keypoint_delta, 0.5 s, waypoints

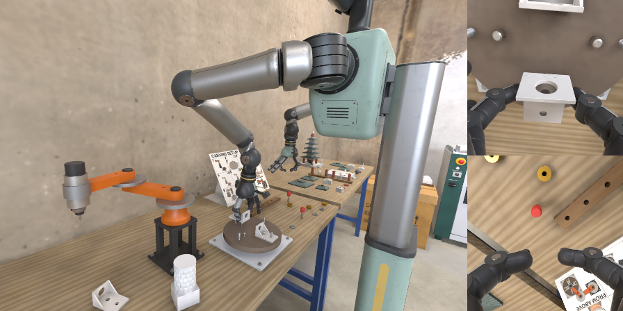R 316 316 1200, 0 100 0, -98 0 -20, 22, tips 0 -21 129, 23 101 130, 0 19 131, -23 102 129. L 54 397 815, -6 100 7, -64 1 -77, 41, tips 0 30 144, 23 -78 145, 0 -28 146, -23 -79 145. Base. Camera 496, 1 19 98, 100 -4 0

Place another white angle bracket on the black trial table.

R500500500504500501496500499t500500500i500502499m500501500r500499500 L501512499509499513490499491t500474491i500500500m500538484r500500500 B500500500
